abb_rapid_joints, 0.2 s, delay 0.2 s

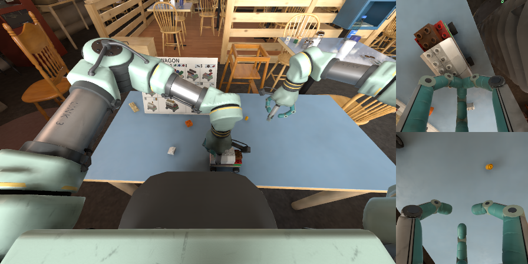R joints 102 51 -107 88 -112 98 -131, 535 -346 849, 0 0 -100, 73 -69 0, 40, tips 0 -28 133, 24 14 133, -25 14 133. L joints 101 1 -105 111 -111 86 -97, 351 -71 818, 0 0 -100, -100 0 0, 0, tips 0 6 131, 6 -3 131, -5 -3 132. Torso joints 254. Base. Head 0 52. Camera 99 -2 1283, 62 0 -79, 0 -100 0
T_ROB_R: MoveAbsJ [101.8,50.8,-107.4,88.2,-112.5,98.3,-130.9], vmax, fine, tool0;
T_ROB_R: g_MoveTo 40.3;
T_ROB_R: Set_thumb [0.0,-28.4,133.3];
T_ROB_R: Set_index [24.0,13.9,132.9];
T_ROB_R: Set_middle [-24.6,14.1,132.9];
T_ROB_L: MoveAbsJ [100.6,0.8,-105.3,111.2,-110.6,85.6,-96.8], vmax, fine, tool0;
T_ROB_L: g_MoveTo 0.0;
T_ROB_L: Set_thumb [0.0,5.8,131.4];
T_ROB_L: Set_index [5.8,-3.3,131.4];
T_ROB_L: Set_middle [-5.4,-3.4,131.6];
Set_torso [253.6];
Set_base [0.0,0.0,0.0];
Set_head [0.0,51.6];

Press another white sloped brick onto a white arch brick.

T_ROB_R: MoveAbsJ [101.9,50.8,-107.4,88.2,-112.5,98.3,-130.9], vmax, fine, tool0;
T_ROB_R: Set_thumb [0.0,-27.9,133.4];
T_ROB_R: Set_index [24.2,13.8,132.8];
T_ROB_R: Set_middle [-23.9,13.8,133.2];
T_ROB_L: MoveAbsJ [100.6,1.0,-105.4,111.1,-110.3,85.5,-97.2], vmax, fine, tool0;
T_ROB_L: Set_thumb [0.0,-3.2,126.0];
T_ROB_L: Set_index [-6.9,4.0,122.0];
T_ROB_L: Set_middle [7.2,4.0,121.3];
Set_base [0.1,0.0,0.0];
Set_head [0.1,51.6];
